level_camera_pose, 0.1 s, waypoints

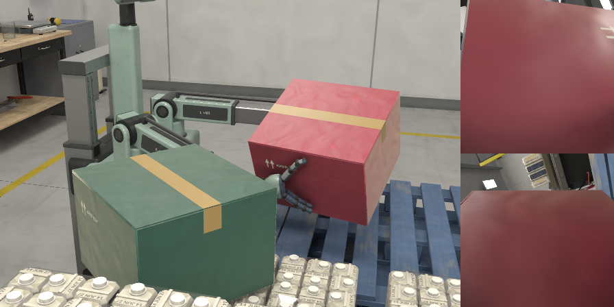R 261 706 1620, 97 -12 -21, 17 94 29, 126, tips 0 -101 126, 12 102 129, -12 103 128. L 470 638 1916, 30 -5 -95, -30 -95 -4, 126, tips 0 102 125, 12 -101 130, -12 -104 127. Camera 1627, 0 35 94, 100 0 0
R565677655597488479517594529126t500500500i500500500m500500500 L617660729530495405470405496126t500500500i500500500m500500500

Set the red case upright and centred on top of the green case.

R567669658598490481514596523126t500494494i500499500m500498501 L615652726532496405473404495126i500498498m500504503
